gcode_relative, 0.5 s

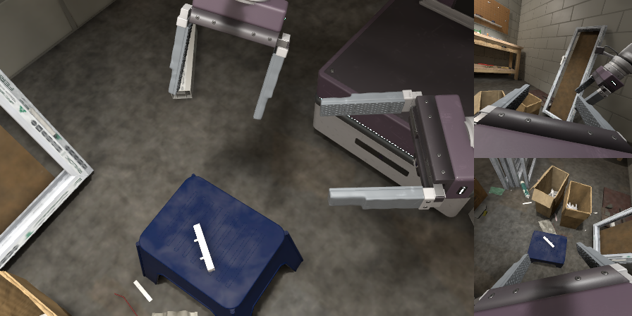R 526 -144 525, 53 5 -85, 46 -86 23, 110. L 518 42 569, 66 -75 0, -75 -66 -2, 110. Camera 772 177 1049, -31 -39 -87, -67 74 -9

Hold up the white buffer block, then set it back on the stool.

T1 G91 G1 X56.0 Y17.0 Z22.7 A4.6 B-0.8 C-17.6 S110.0
T2 G91 G1 X-2.4 Y-11.0 Z15.7 A-0.1 B-2.1 C0.6 S110.0
